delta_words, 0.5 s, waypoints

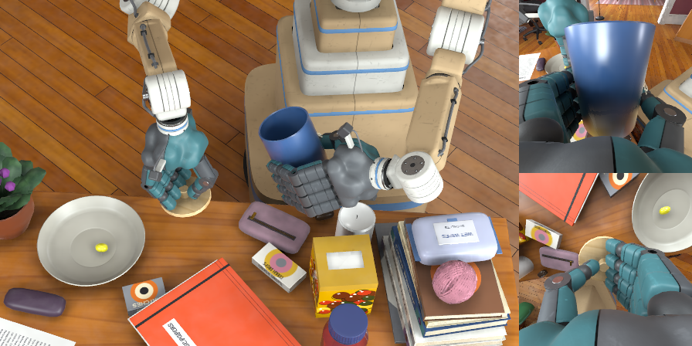R -133 1414 1033, 5 100 -8, -95 7 30, 10, tips 0 -25 179, 43 11 183, 14 11 183, -14 11 183, -43 11 183. L 102 1335 1032, -79 44 44, 49 1 87, 93, tips 0 67 180, 43 -51 184, 14 -51 184, -14 -51 184, -43 -51 184. Camera 1581, 1 80 60, 100 -2 0

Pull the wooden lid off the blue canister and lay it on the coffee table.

R left 6 down 99 near 4 tipaway 4 ccw 2 tipleft 3 close 10t500515495i500493498m500491496r500493498l500493498 L up 1 tipaway 0 close 15t500482501i500510499m500510499r500510499l500510499
